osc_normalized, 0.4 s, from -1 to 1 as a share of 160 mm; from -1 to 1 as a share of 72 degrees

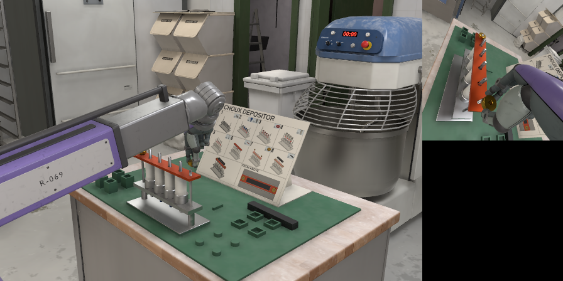R 715 107 1128, 0 0 -100, 45 89 0, 22, tips 14 28 122, 24 65 123, 6 65 123, -8 28 64, -17 31 57. Base. Camera -36 -784 1550, 65 70 -30, 74 -68 0

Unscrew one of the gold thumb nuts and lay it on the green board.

[-0.013, -0.185, -0.016, 0.001, 0.002, -0.216, 0.85, 0.000, 0.000, 0.000, 0.000, 0.000, 0.000, 0.000, 0.000, 0.000, 0.000, 0.000, 0.000, 0.000, 0.000, 0.000, 0.000, 0.000, 0.000]
